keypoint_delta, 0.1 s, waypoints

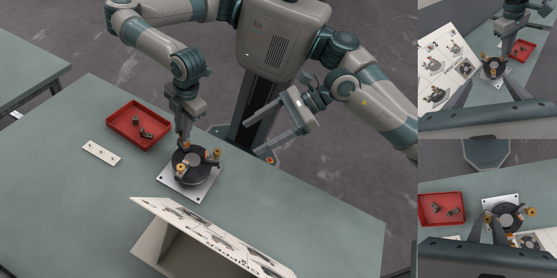R -2 659 553, 0 100 0, 68 0 -73, 24. L 197 570 484, -71 69 -15, -22 -1 98, 90. Base. Camera 805, 10 77 63, 99 -12 0

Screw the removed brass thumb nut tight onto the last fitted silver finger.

R500500500532500488468500512 L500500499 B500500500
